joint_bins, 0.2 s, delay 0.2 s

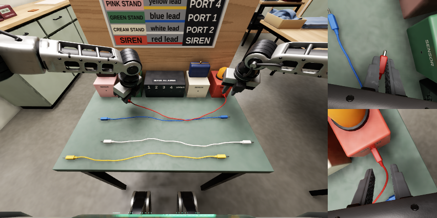R joints 99 55 -110 102 -107 68 -112, 512 -286 90, 33 -9 -94, -27 -96 0, 28. L joints 94 27 -110 93 77 -84 129, 493 166 61, 16 30 -94, 88 -48 0, 11. Torso joints 379. Base. Head 0 50. Camera 117 0 447, 64 0 -77, 0 -100 0

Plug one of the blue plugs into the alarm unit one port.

132 124 126 134 127 140 165 64 129 128 128 128 129 127 128 0 126 128 128 128 128 128
